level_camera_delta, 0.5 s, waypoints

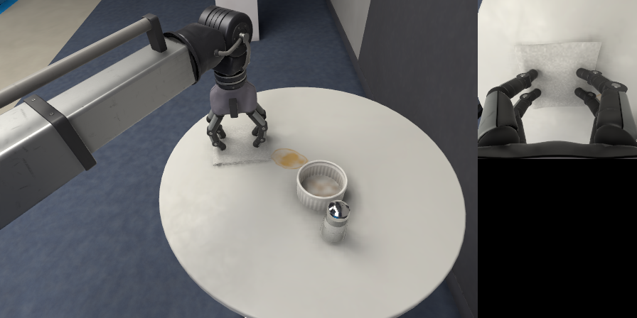R -47 476 495, -1 100 0, 100 1 3, 59, tips 18 -37 146, 18 38 147, -18 38 146, -18 -37 146. Camera 492, -7 74 67, 100 10 0

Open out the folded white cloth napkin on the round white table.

R504500494500535500501t500500501i500501500m500501500r500500500
